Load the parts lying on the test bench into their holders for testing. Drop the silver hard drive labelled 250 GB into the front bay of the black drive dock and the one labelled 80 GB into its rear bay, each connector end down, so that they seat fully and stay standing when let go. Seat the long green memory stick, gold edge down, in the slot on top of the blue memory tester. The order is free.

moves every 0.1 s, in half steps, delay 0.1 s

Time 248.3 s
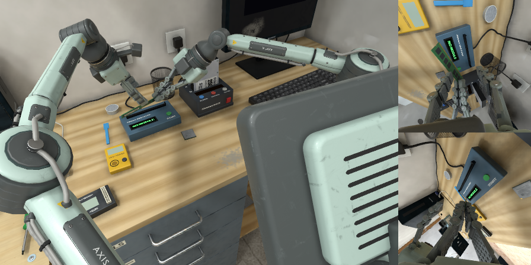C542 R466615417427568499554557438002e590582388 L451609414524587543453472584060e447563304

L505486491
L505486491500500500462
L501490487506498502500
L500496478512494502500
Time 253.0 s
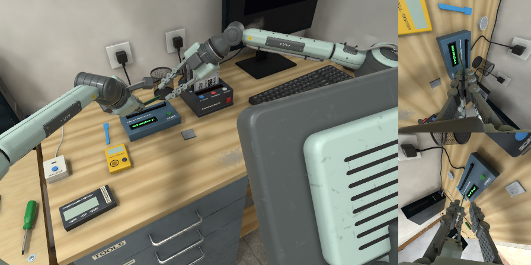C542 R476609414424565508550565443026e603579387 L452616409509574567447447566002e435561284

R519508473523502507500e545478489 L491526557474510496500
R514508475521502508500 L490528558474510496500
R514508475521502508500 L491528557474510494500
R516510474522504509500 L492530548480508497500
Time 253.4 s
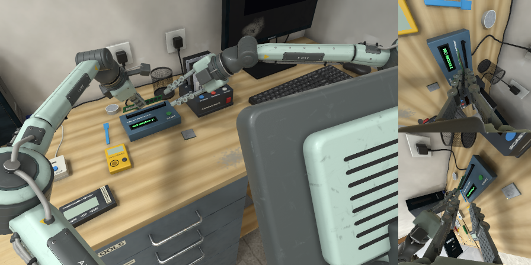C542 R479610409421559519546576454026e610575385 L450621419517585550451463579002e441568301

R518510470525504507500 L492528538485506499500
R514508473523502507500 L494516521492504499500
R510506480515500506500e514502497
R504502489507500503500e507500498
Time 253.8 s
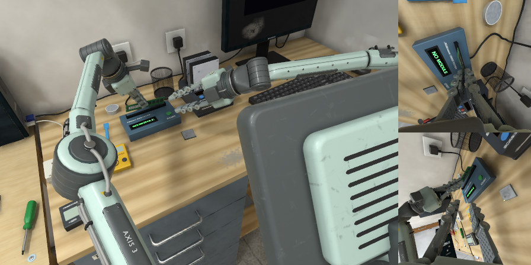C542 R483613403418549531539586467026e617573383 L449627426521589540454473585002e454579319

R501498496e503500499
hold
hold
hold
